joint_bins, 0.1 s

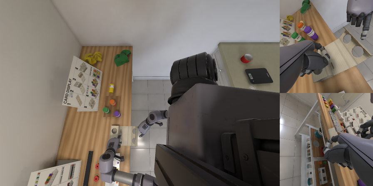R joints -39 -5 80 -116 32 58, 141 -72 903, 16 -3 -99, 47 88 5, 0, tips 33 78 94, 27 110 121, 5 40 64, -11 38 59, -27 36 54. L joints -7 -5 85 -159 78 98, 311 67 968, -11 19 -97, -19 96 21, 0, tips 33 -78 95, 26 -109 121, 5 -40 64, -11 -37 59, -27 -36 54. Torso joints 768. Base. Camera 167 -54 1854, 5 -34 -94, -99 -14 0

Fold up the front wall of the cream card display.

128 128 128 128 128 128 0 128 128 128 128 128 128 128 128 128 128 128 128 128 128 128 133 129 120 130 121 125 0 128 128 128 128 128 128 128 128 128 128 128 128 128 128 128 128 128 128 128
